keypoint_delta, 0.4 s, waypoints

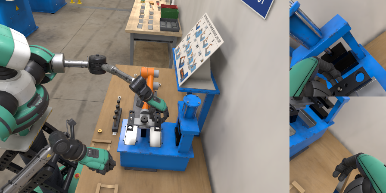R -127 692 390, 1 100 1, 99 -1 15, 37, tips 15 21 124, 24 73 125, 7 73 126, -10 40 66, -21 39 60. L 106 702 660, 2 100 -2, -100 2 7, 24, tips 15 -28 124, 23 -67 125, 6 -67 125, -10 -42 56, -22 -41 51. Base. Camera 1005, 4 64 76, 100 -6 0

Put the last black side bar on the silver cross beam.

R500500500t500499500i500500500m500501500r500500500l500500500 L500515500516499498486499500t504465485i498520494m499518492r500500500l501501501 B500500500
